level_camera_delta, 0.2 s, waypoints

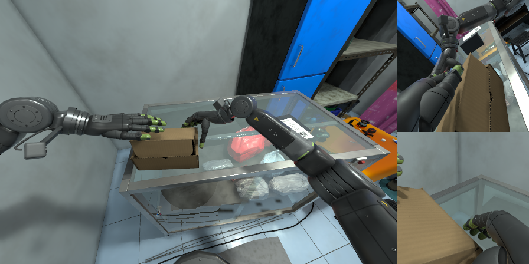R -34 372 370, -51 80 -32, -61 -7 79, 96, tips 15 -13 123, 21 105 124, 4 106 126, -13 107 122, -28 104 102. L -198 310 269, 26 96 10, -88 28 -37, 28, tips 55 -104 75, 26 -140 101, 4 -153 102, -18 -145 98, -40 -123 85. Base. Head 8 32. Camera 426, -2 69 72, 100 3 0

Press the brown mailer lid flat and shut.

R500500500t500500500i500499500m500500500r500500500l500500500 L501522503500500500500t500500500i500497497m500500500r500500500l500500500 B500500500
